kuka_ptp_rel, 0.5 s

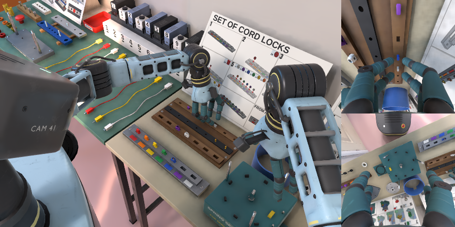R joints 89 1 -73 73 -96 106 161, 471 56 249, 0 0 -100, 0 100 0, 112, tips 19 -66 131, 19 66 131, -19 66 131, -19 -66 131. L joints 41 54 -39 70 -99 79 24, 537 383 37, 13 -32 -94, 93 37 0, 16, tips 19 16 131, 19 -16 131, -19 -16 131, -19 16 131. Torso joints 680. Base. Camera 158 -196 791, 26 63 -73, 92 -40 -2

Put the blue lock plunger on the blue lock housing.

R: PTP_REL {A1 0.01, A2 -0.04, A3 -0.01, A4 -0.06, A5 -0.01, A6 0.00, A7 -0.02}
L: PTP_REL {A1 -0.09, A2 -0.35, A3 -0.16, A4 -0.59, A5 -0.12, A6 -0.38, A7 -0.36}
L: GRIP(10.4)
L: SET_thumb({thumb_x 0.0, thumb_y -3.8, thumb_z -0.2})
L: SET_index({index_x 0.0, index_y 5.7, index_z -0.2})
L: SET_middle({middle_x 0.0, middle_y 5.7, middle_z -0.2})
L: SET_ring({ring_x 0.0, ring_y -5.6, ring_z -0.1})
